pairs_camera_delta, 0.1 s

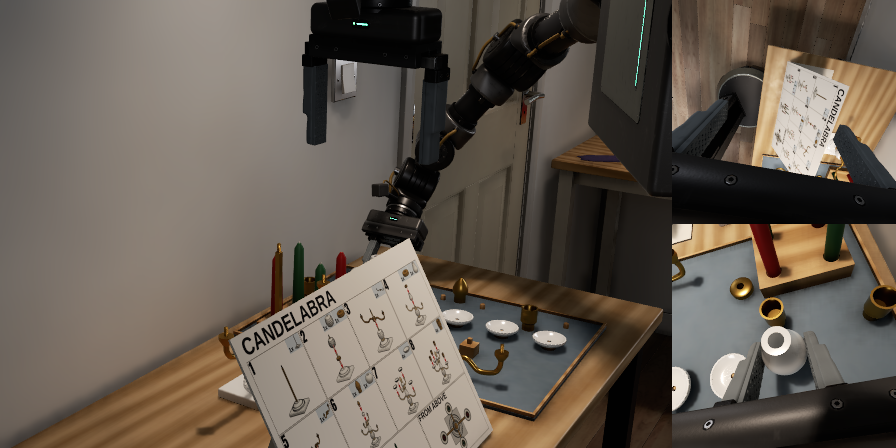R 75 93 1797, -38 85 -37, -86 -18 48, 41. L 32 -77 892, -3 95 30, -83 -19 52, 110. Camera 1507, 3 -95 -31

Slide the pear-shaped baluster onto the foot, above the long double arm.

R: position x=+1 y=-33 z=-27 rotation rx=+0.1 ry=+0.0 rz=+0.1 grip=-9 | L: position x=+1 y=+0 z=-1
